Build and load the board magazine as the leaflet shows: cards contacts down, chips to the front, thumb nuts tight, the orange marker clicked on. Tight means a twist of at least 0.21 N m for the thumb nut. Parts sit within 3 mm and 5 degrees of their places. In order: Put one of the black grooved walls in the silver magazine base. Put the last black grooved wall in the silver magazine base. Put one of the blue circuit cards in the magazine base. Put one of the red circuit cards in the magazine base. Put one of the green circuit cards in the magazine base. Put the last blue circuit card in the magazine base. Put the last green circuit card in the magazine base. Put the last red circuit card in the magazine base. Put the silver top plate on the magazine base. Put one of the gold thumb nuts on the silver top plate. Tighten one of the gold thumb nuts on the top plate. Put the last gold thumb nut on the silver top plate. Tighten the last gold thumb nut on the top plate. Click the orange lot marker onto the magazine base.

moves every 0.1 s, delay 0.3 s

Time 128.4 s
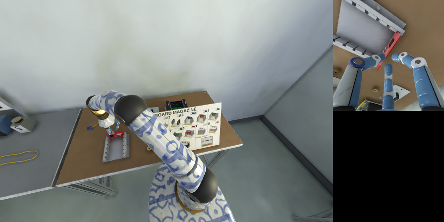C548 R407665350500600501478500598018t500483647i515508646m485508646e468566308

hold
Rt500503500i498499500m502499500
Rt500505500i496498500m504498500
Rt500506500
Rt500506500i496498500m504498500
Rt500506500i496498500m504498500
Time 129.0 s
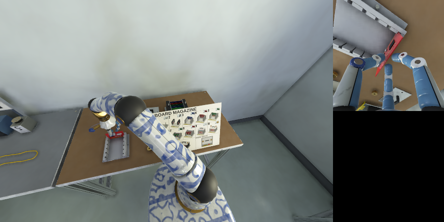C548 R407668350500600501478499598016t500484647i514508646m486508646e467567308

Rt500506500i496498500m504498500
Rt500500499i495497500m502498500
R500500500i495496500m499499500
Ri495496499
Rt500510496i493495494m508495495
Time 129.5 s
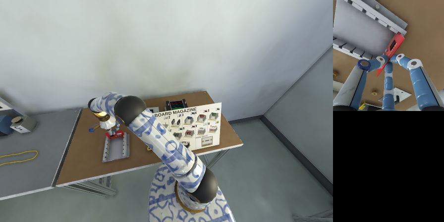C548 R407668350500600501478499598005t500492648i509506647m491506647e467567308

Rt500516493i487491489m516491490
Rt500520490i482488485m521488486
Rm518488487
hold
Ri483488487
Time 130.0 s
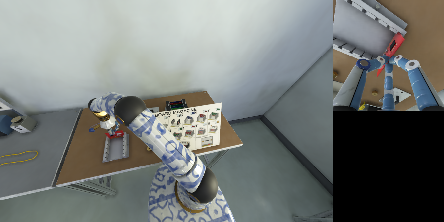C548 R407668350500600501478500598000t500492647i505505646m493505646e467568308

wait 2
R500488500
R500475500
R501463499
R502457500
R506455502
R514458506i484487487
